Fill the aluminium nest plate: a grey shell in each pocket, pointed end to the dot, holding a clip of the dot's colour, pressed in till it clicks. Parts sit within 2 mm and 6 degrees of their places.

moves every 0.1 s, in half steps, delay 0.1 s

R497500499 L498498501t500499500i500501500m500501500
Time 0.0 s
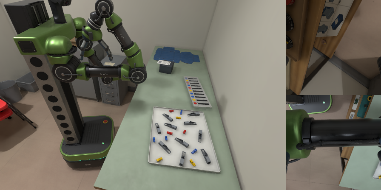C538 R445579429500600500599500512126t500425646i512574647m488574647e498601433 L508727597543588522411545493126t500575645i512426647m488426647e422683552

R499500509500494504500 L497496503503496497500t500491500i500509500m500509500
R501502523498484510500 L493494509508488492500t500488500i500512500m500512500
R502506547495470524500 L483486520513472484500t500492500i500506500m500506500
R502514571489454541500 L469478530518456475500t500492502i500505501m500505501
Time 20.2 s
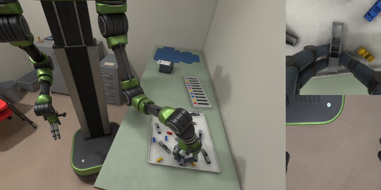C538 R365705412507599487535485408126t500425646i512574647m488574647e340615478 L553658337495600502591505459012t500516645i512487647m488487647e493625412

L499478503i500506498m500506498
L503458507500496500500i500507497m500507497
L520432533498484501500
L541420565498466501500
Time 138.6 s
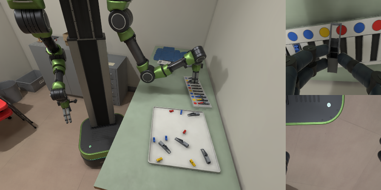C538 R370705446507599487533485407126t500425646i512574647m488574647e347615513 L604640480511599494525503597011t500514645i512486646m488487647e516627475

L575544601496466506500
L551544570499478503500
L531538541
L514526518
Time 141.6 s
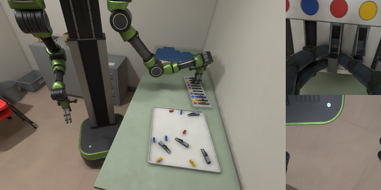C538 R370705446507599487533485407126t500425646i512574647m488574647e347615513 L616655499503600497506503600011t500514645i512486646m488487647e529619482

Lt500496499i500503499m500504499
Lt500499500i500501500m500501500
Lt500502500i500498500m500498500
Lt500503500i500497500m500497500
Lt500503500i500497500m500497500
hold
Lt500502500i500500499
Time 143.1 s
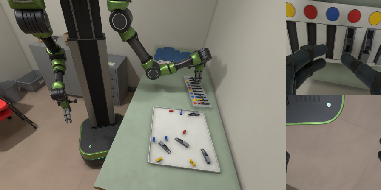C538 R370705446507599487533485407126t500425646i512574647m488574647e347615513 L611644489516599500504499600020t500519645i512483646m488482646e525622479

L412468364495488437500
L412476364482486438500
L413482365468484440500
L416488373451482445500
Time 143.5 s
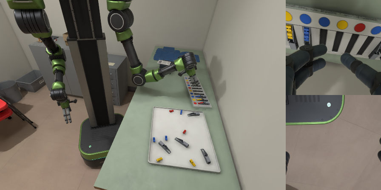C538 R370705446507599487533485407126t500425646i512574647m488574647e347615513 L597638466550587499496503600020t500519645i512482646m488482646e503632473

L421492381431478451500
L429494393417474463500
L437496407407468476500
L446498419403464491500
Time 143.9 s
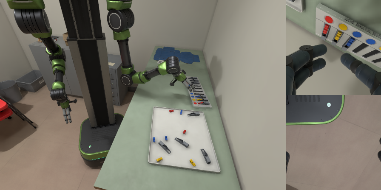C538 R370705446507599487533485407126t500425646i512574647m488574647e347615513 L585636446573565479489542590020t500519645i512482646m488482646e483637476

L454500428399460504500
L459502435399458519500
L463502439402458531500
L465500443404456541500
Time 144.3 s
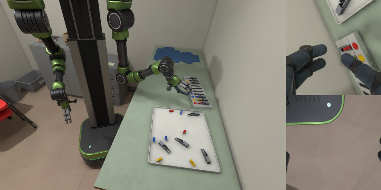C538 R370705446507599487533485407126t500425646i512574647m488574647e347615513 L577636433579550464470582549020t500519645i512482646m488482646e475638481

L467500442410456549500
L466500441416456557500
L465500439421458566500
L463500433430460575500
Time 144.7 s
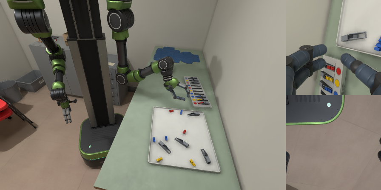C538 R370705446507599487533485407126t500425646i512574647m488574647e347615513 L572636423575551458442581493020t500519645i512482646m488482646e474638481

L460500426439462582500
L453500414452464588500
L447504401469470591500
L438506385486474591500
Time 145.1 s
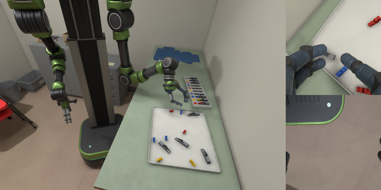C538 R370705446507599487533485407126t500425646i512574647m488574647e347615513 L564636410558567454419539455020t500519645i512482646m488482646e480637478

L431508373505480583500
L425510364520482572500
L423514359532484560500
L421520355543484549500
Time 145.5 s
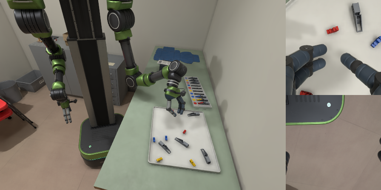C538 R370705446507599487533485407126t500425646i512574647m488574647e347615513 L552639389527589462417502445020t500519645i512482646m488482646e493634467

L419526356551486539500
L423532363552488530500
L429540378547488519500
L445542406533490512500
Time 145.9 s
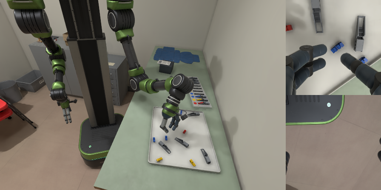C538 R370705446507599487533485407126t500425646i512574647m488574647e347615513 L539644366507599491422500438020t500519645i512482646m488482646e501626447

L463542438519494505500
L480532469
L491518489
hold
